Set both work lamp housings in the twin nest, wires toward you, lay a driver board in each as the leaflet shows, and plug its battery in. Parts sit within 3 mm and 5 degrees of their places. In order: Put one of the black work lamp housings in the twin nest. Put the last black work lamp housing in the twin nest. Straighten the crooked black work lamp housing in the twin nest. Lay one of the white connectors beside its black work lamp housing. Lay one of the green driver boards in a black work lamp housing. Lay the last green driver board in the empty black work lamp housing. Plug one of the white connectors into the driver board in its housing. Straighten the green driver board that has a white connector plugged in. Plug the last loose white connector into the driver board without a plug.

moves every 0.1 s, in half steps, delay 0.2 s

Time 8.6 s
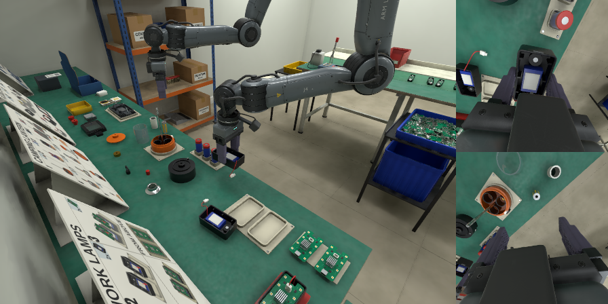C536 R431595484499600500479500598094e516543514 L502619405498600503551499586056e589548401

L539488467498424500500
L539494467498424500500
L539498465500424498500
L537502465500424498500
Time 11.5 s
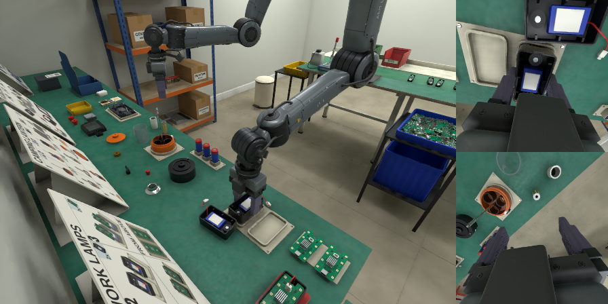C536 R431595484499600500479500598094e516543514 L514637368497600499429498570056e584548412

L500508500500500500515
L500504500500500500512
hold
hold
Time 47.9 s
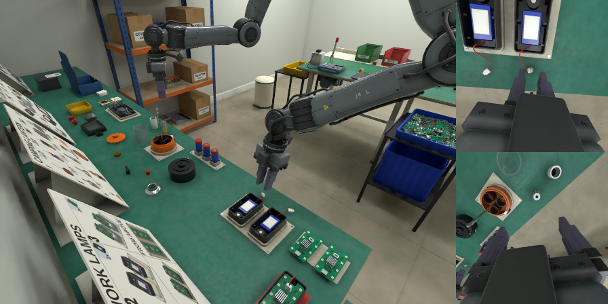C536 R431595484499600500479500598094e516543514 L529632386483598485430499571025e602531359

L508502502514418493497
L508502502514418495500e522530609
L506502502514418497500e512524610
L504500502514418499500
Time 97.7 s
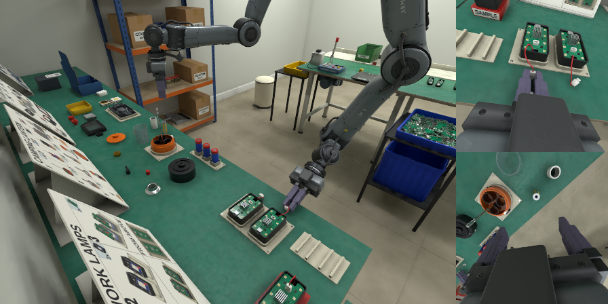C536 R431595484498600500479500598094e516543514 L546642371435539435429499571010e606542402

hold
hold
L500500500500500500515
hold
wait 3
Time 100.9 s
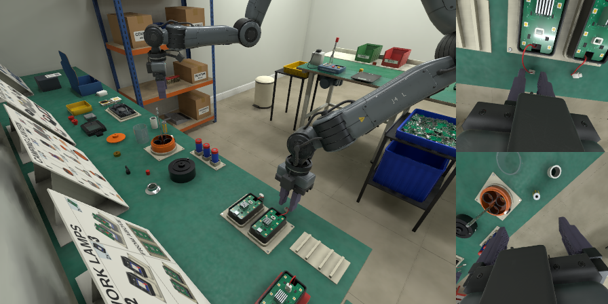C536 R431595484498600500479500598094e516543514 L545639370496600497432499573025e610531367

L496510498523508473500
L498512500517506479500
L502512502510504488500
L502508502504500496481
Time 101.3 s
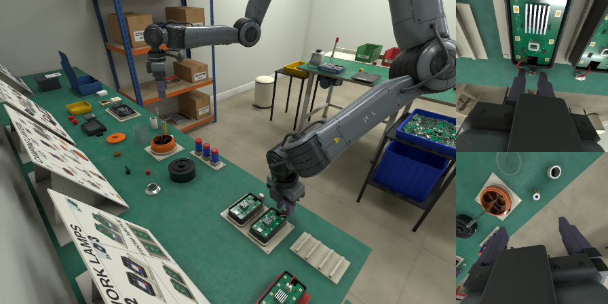C536 R431595484498600500479500598094e516543514 L543641369517597516437499578025e592539368

hold
L500502500
hold
L500500500
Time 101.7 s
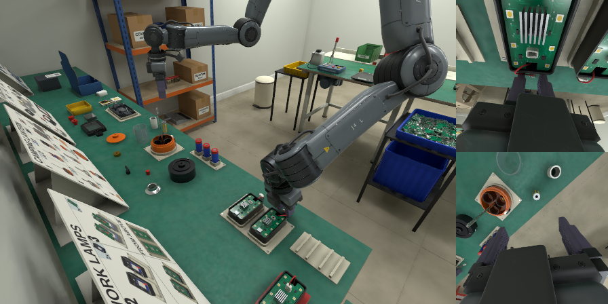C536 R431595484499600500479500598094e516543514 L544642369521596519438499578020e590539368

hold
hold
hold
L500494500498508502500
L500486498496520506500
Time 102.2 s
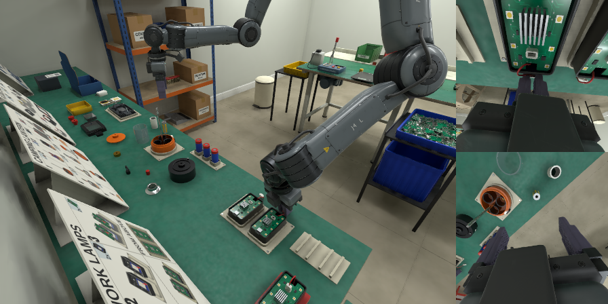C536 R431595484499600500479500598094e516543514 L544642369521596518438499578010e590539368

L502478490494538512500
L503472480493556516500
L501470474493568520500
L497468470495576524500
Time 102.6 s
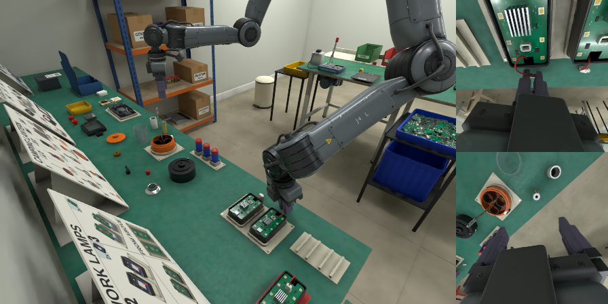C536 R431595484499600500479500598094e516543514 L544638367517598509462498593010e597535363

L491472470499578526500
L487478474505578526500
L485486479509578526500
L485492481511578526500
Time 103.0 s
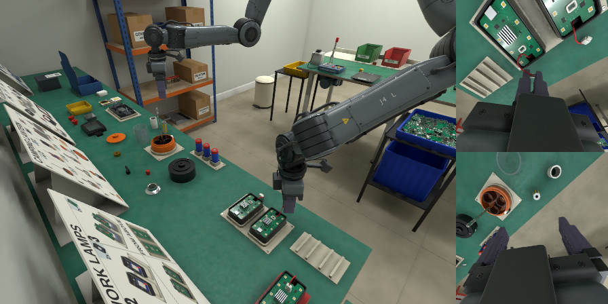C536 R431595484499600500479500598094e516543513 L542632361501600503521497598010e603522349

L483496483513578522500
L483496485511580518500
L484498489508582512500
L488500492504582506500
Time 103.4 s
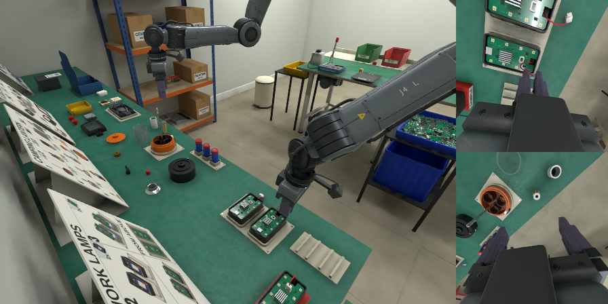C536 R431595484499600500479500598094e516543514 L538630357489598515574498567010e601512340

L486500497500582502500
L486500501500582500500
L488500500500582498500
L490502502500584498500
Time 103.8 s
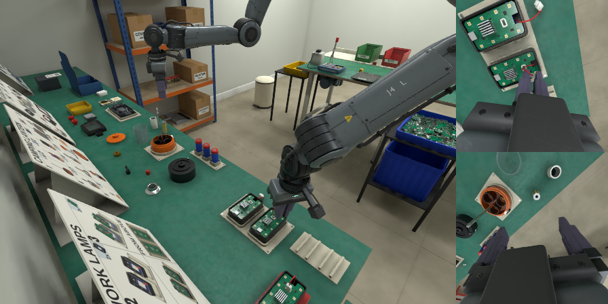C536 R431595484498600500479500598094e516543514 L535631356499598521600499509010e591512336

L490502504500584500500
L490504504500580500500
L490506504500566500500
L492506504500548500500
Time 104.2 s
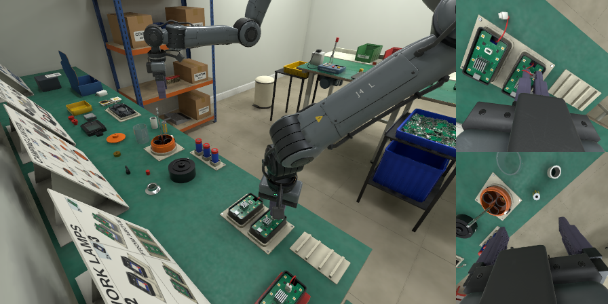C536 R431595484498600500479500598094e516543514 L532631357512598518585499448010e581514335

L496506502500526500500
hold
hold
hold
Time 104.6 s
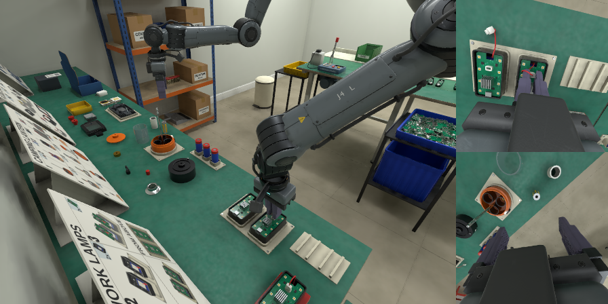C536 R431595484499600500479500598094e516543514 L531632358516598514571499430010e578516336

L500502500
L500506498
L500508500
L502510502
L502510502
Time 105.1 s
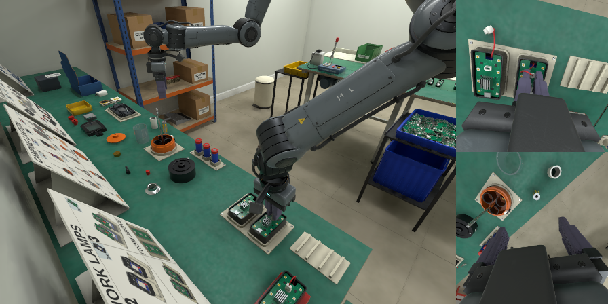C536 R431595484499600500479500598094e516543514 L531633357516598514571499430010e577516336

L502512502
L502512502
L504514502
hold
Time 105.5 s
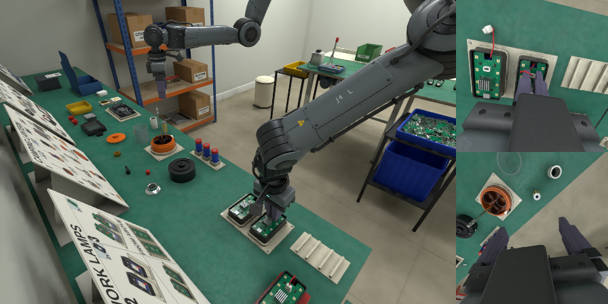C536 R431595484499600500479500598094e516543514 L531634357516598515571499430010e577517337

hold
L504514502
L502516502
hold
L502516502
hold
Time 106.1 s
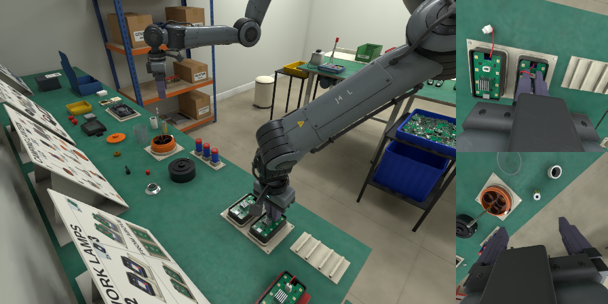C536 R431595484499600500479500598094e516543514 L531634357516598515571499430010e577517337

hold
L502510502
L502506502498500500515
L502504502498500500508
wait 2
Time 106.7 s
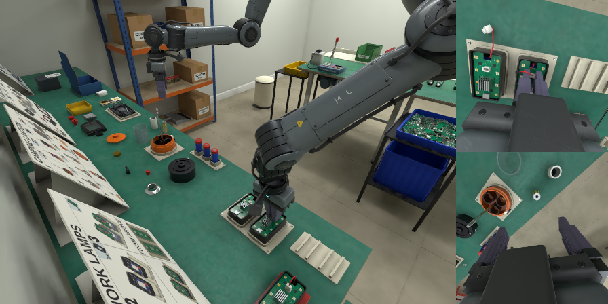C536 R431595484498600500479500598094e516543514 L531634357516598514571498430010e577517337

hold
hold
hold
L500494500
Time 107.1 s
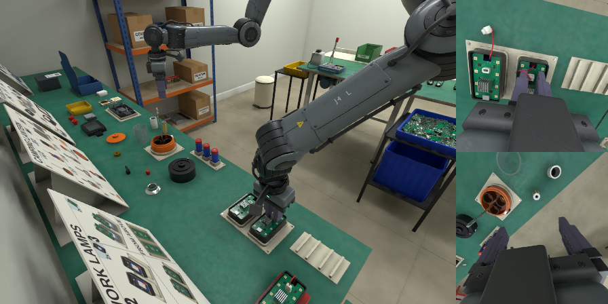C536 R431595484499600500479500598094e516543514 L531635358516598514571498430018e577517337

L500486500500500500504
L502472500
L502462500
L500464498
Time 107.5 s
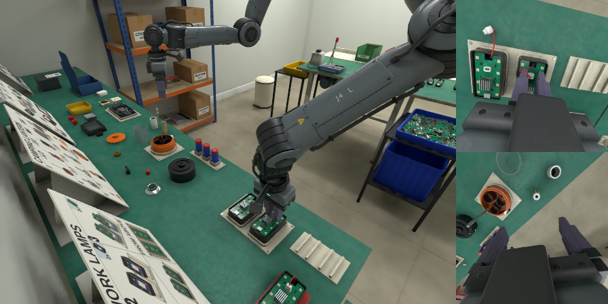C536 R431595484499600500479500598094e516543514 L531631358516598514571498430018e578515336

L498472498
L500486500
L500496500
hold
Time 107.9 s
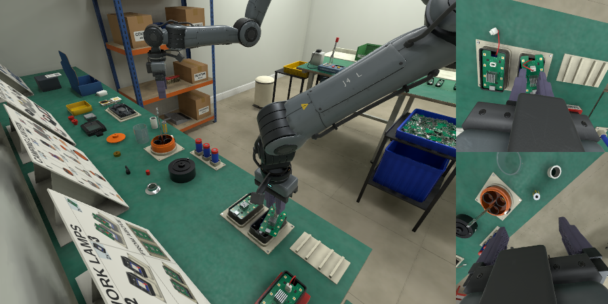C536 R431595484499600500479500598094e516543514 L531625357516598514571498430022e579511333

hold
hold
hold
L498506492492486506510
L493510480484470513500
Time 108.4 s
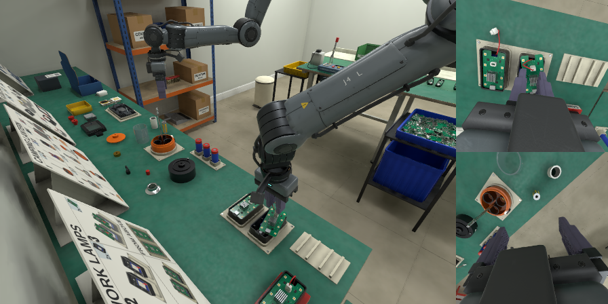C536 R431595484499600500479500598094e516543514 L531625357516598514571498430022e579511333

L495516476483464515500
L493522476482466513500
L495528486488480508500
L498530494
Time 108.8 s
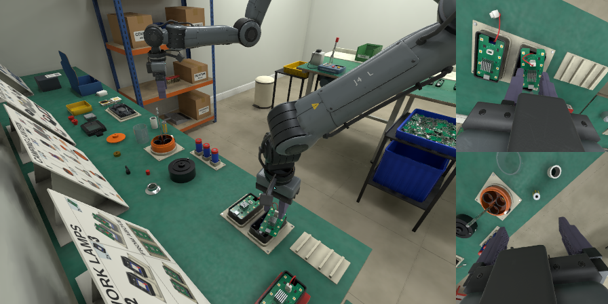C536 R431595484499600500479500598094e516543514 L530628353506600506585498447032e584511333

L500524498498498500500
L500512500500500500482
L500504500500500500500
hold
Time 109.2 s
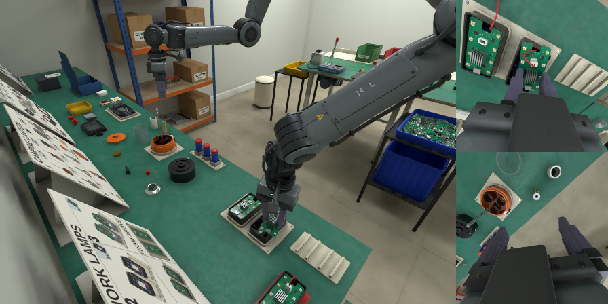C536 R431595484499600500479500598094e516543514 L530633352503600502588498452032e584514335

L500500500
hold
hold
hold
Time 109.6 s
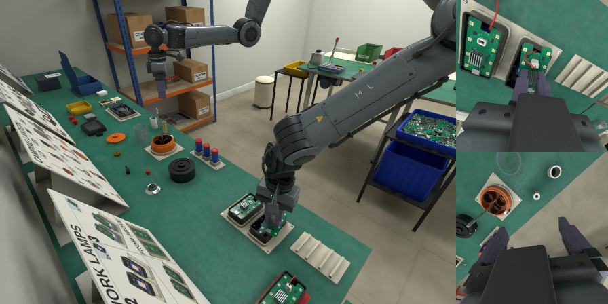C536 R431595484499600500479500598094e516543514 L530634352503600502588498452017e584514335

L496498500500504500500
L492496500500510500500
L488496500500524500500
L486498501500534500500
L488500502500530500500
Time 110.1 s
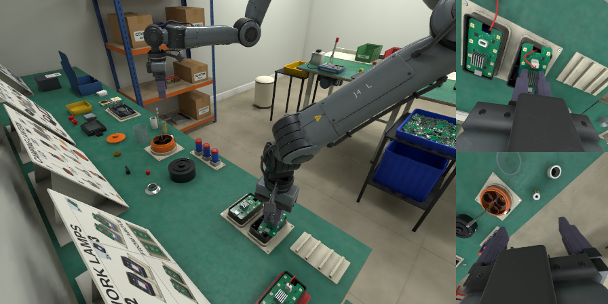C536 R431595484499600500479500598094e516543514 L528633352503600502583498444017e582514335

L488500502500522500500
L494500500500512500500
L498498500
hold
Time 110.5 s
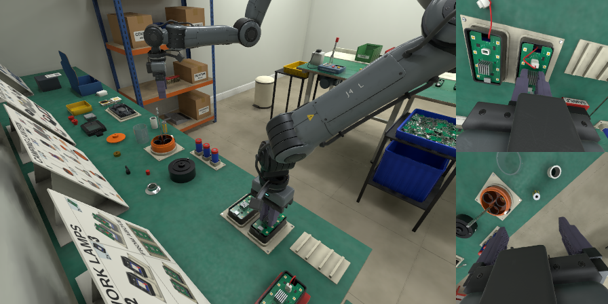C536 R431595484498600500479500598094e516543514 L526633352503600501572498430017e580514335

hold
L500502500
L500506500500502500500
L500510502
L498510502
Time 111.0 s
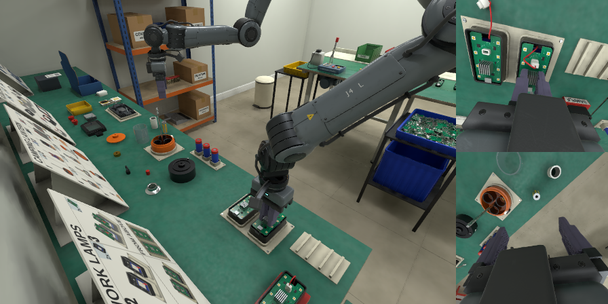C536 R431595484499600500479500598094e516543514 L526633352503600501572498430017e580514335

L500508502
L500506500500500500514
L500504500500500500513
hold
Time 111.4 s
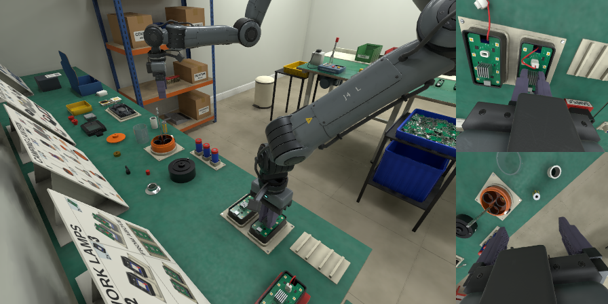C536 R431595484499600500479500598094e516543514 L526635353503600501571498430017e580515336

hold
hold
hold
hold
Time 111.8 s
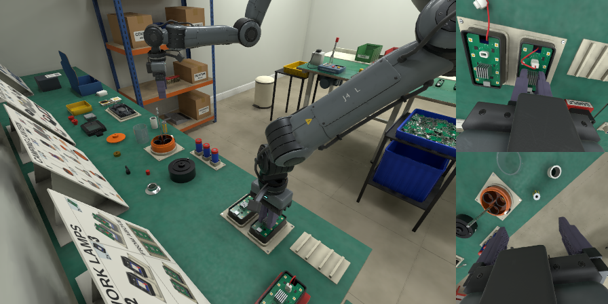C536 R431595484499600500479500598094e516543514 L526635353503600501571498430030e580516336

hold
L502492500
L502480502
L506468506
L510460512
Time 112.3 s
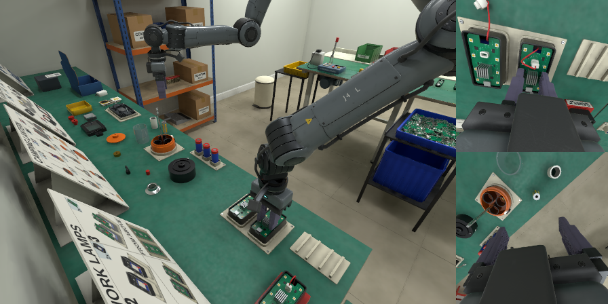C536 R431595484499600500479500598094e516543514 L526634353503600501571498430030e580514335

L513462514
L510470512
L506484508
hold
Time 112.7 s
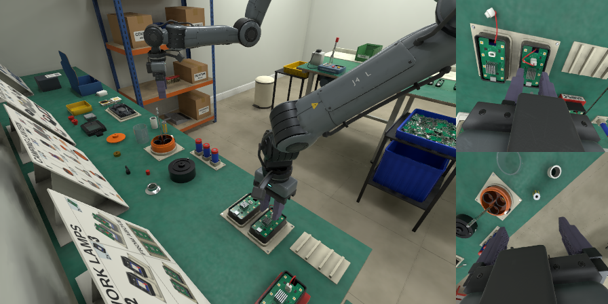C536 R431595484499600500479500598094e516543514 L529626355503600501571498430030e583508332

hold
hold
L500500500500480500483e510506506
L502502500500456500500
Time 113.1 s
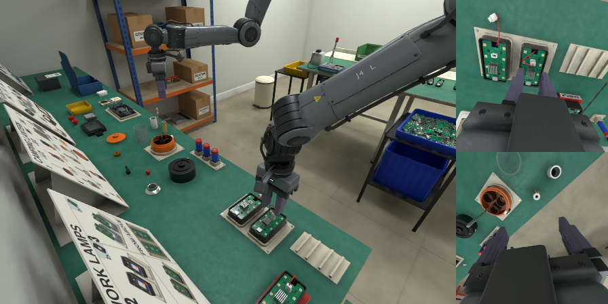C536 R431595484499600500479500598094e516543514 L529625356503600501571498430030e583508331

L508504500500430500500
L510502500500408500500
L510502500500398500500
L508502502500394500500
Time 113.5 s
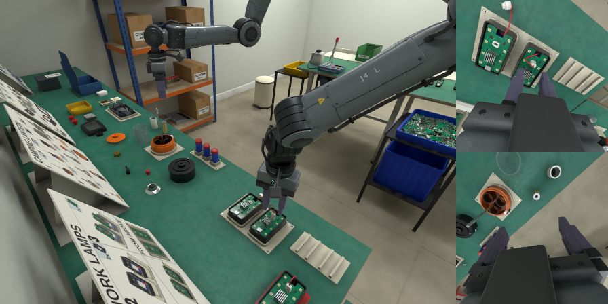C536 R431595484499600500479500598094e516543514 L530625355502600503597499474021e587510333

L508502500500396500500
L508500500500402500500
L508500500500420500500
L504502500500446500500
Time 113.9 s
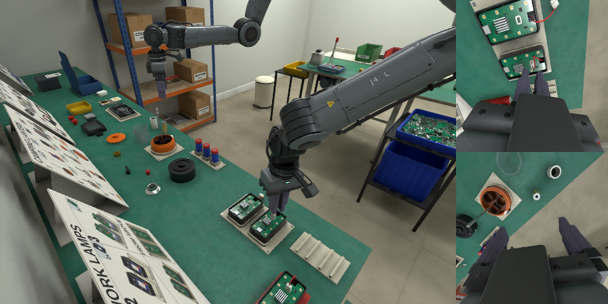C536 R431595484499600500479500598094e516543514 L533625355499600504586499551013e592513337

L502502498500472500500
hold
hold
hold
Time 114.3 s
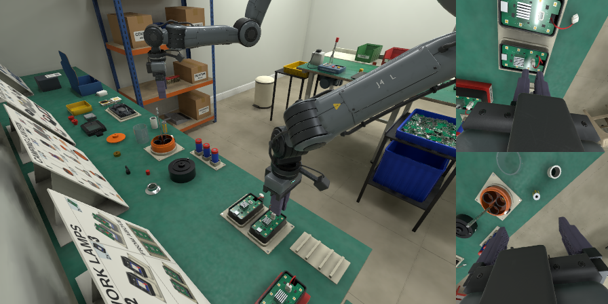C536 R431595484499600500479500598094e516543514 L534626355498600503570499572013e594514338

L500506502
L500514502
L500522502
L498528502
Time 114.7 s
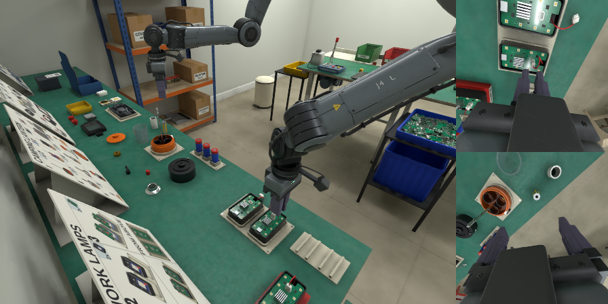C536 R431595484499600500479500598094e516543514 L534627355499600503570499571013e594515339

L498526502
L500520502
L498514498
L498510500
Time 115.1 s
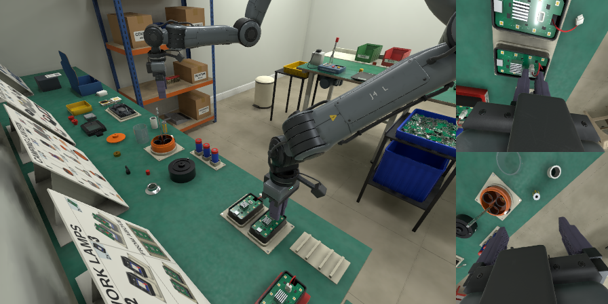C536 R431595484499600500479500598094e516543514 L534633355499600504570498571013e593518341

hold
hold
L500500498500500500487
hold
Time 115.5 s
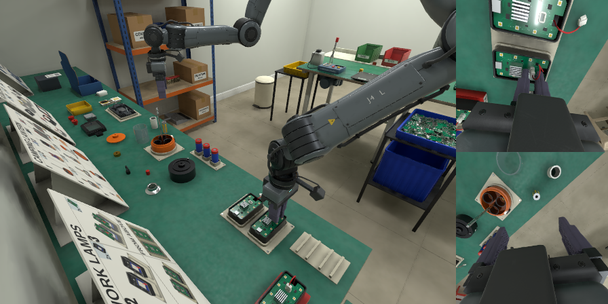C536 R431595484499600500479500598094e516543514 L533634355498600503570499571013e593519342

L500500500
hold
hold
hold
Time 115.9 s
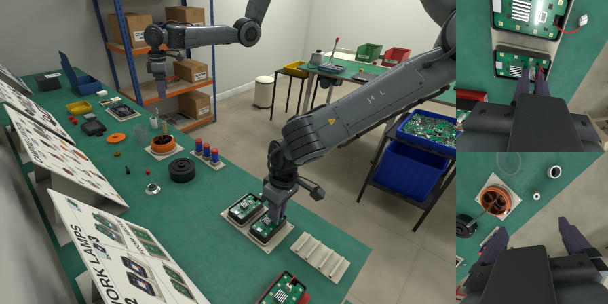C536 R431595484499600500479500598094e516543514 L533634355498600503570499571006e592519342

hold
L500502500
hold
L500504498
L500508498
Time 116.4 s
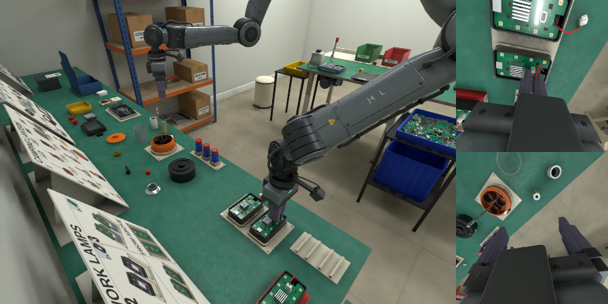C536 R431595484499600500479500598094e516543514 L533634355498600504570499571006e592519342

L502510498
L502510500
hold
hold
L502506500
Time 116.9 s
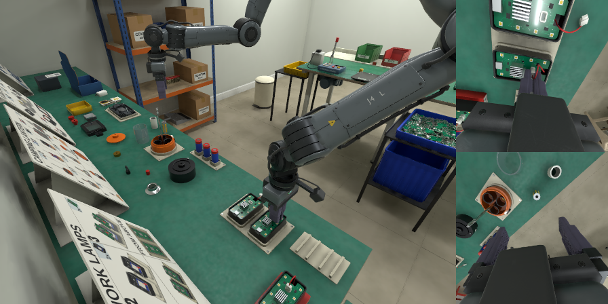C536 R431595484499600500479500598094e516543514 L533635355498600504570498571006e592520342

L502504500498498498514
L502502500498498500508
L502502500500500500500
hold
hold
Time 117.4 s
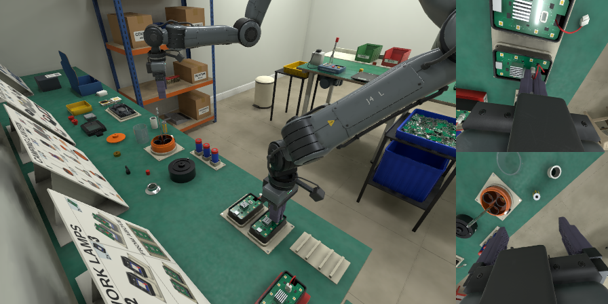C536 R431595484499600500479500598094e516543514 L533635355498600503570499572006e592520342

hold
hold
hold
hold
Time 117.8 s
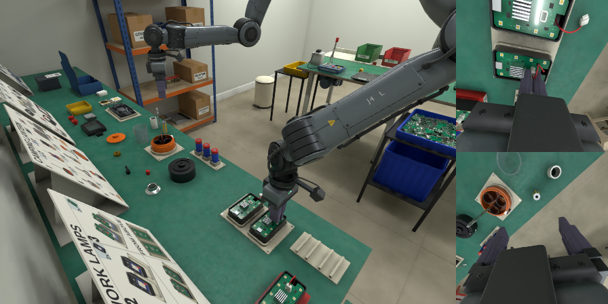C536 R431595484499600500479500598094e516543514 L533635355499600503570499572014e592520342

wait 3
L500496500
L500488500
L500470498
L498458498
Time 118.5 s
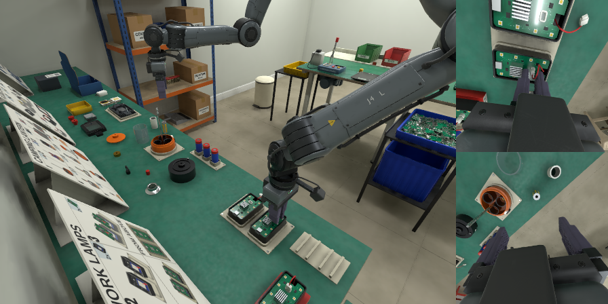C536 R431595484499600500479500598094e516543514 L533634355499600503570499572014e593519342

L498460498
L498470500
L500484500
hold
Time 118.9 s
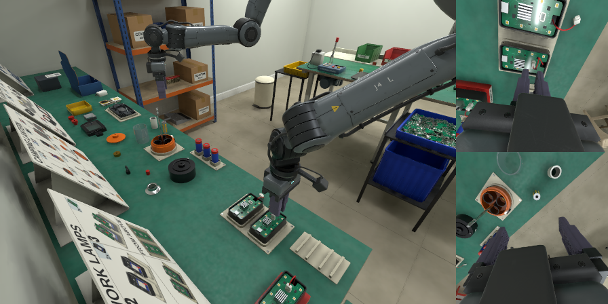C536 R431595484499600500479500598094e516543514 L533625355499600503570499572014e594514338

hold
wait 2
R518506495498488498460 L508498508502486504508
R540512491496476498460 L517496515504470508500
R563520484496462496460 L533496517506456512500
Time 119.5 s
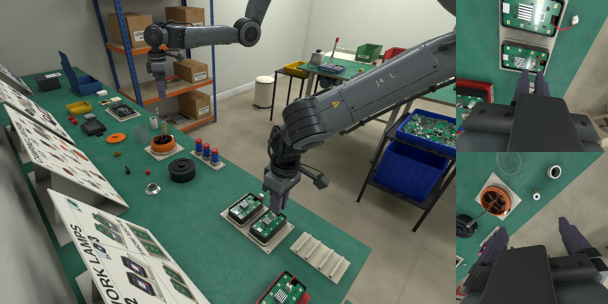C536 R431595484499600499478500597094e517543513 L533625355498600504569499573014e595513338

R575522481494452494500 L537496521509444518500e566472510
R581522479494448492460 L537502523507440522500e575478523
R583522479494446492460 L537510523505438522500
R581522481492444494460 L535518521501438524500
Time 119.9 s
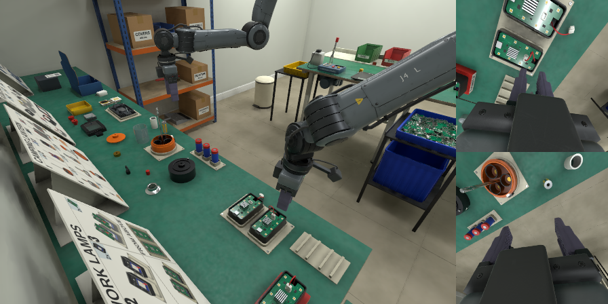C536 R446599480503600495449505586065e530547513 L540624359485599506538500593022e608509341

R581524481492446494460 L533524517499438526500
R583526481494446492464 L537528517499438526500
R581524481494448492500 L539526515497440524500
R566518486494458494500 L534518513497452518500
